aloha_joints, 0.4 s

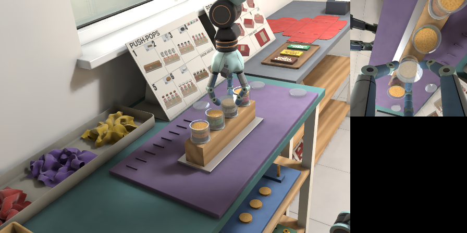R joints -14 22 116 1 35 18, 402 111 140, -2 4 -100, 100 -9 -2, 51, tips 0 -31 146, 28 18 146, -31 18 146. Torso joints 280. Base. Camera -99 985 651, 55 -68 -48, -81 -58 -10
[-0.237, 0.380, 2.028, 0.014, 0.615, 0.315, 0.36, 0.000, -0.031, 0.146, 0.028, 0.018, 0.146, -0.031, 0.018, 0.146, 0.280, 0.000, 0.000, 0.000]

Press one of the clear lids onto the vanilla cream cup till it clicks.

[-0.258, 0.382, 2.037, -0.058, 0.595, 0.396, 0.25, 0.000, -0.007, 0.136, -0.005, -0.001, 0.128, 0.003, 0.001, 0.129, 0.280, 0.000, 0.000, 0.000]
